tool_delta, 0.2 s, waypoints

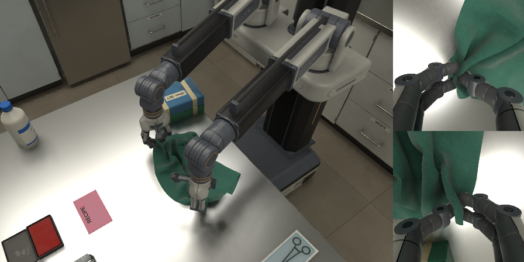R -136 891 689, -1 100 0, -94 -1 -33, 0, tips 0 -7 143, 12 7 144, -12 7 144. L 9 895 465, 0 100 -1, 24 1 97, 0, tips 0 7 143, 12 -8 144, -12 -7 144. Camera 1810, 0 77 64, 100 0 0

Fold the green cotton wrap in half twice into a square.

R502497487499501501500t500506497i500496498m500496498 L496495487502499507500t500494497i500505498m500505498
